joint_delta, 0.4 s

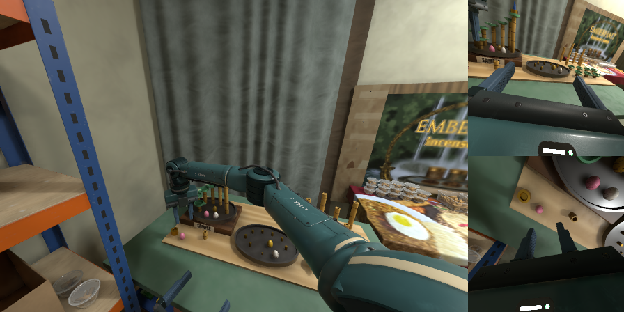R joints 90 24 -91 52 -89 89 -139, 614 -212 119, 0 0 -100, -21 -98 0, 39. L joints 28 22 -73 112 155 7 58, 344 -157 111, 34 -94 7, -94 -34 0, 110. Torso joints 356. Base. Head -38 18. Camera 103 -57 529, 75 -58 -31, -61 -79 0

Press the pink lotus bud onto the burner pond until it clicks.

R464440494397489463429497
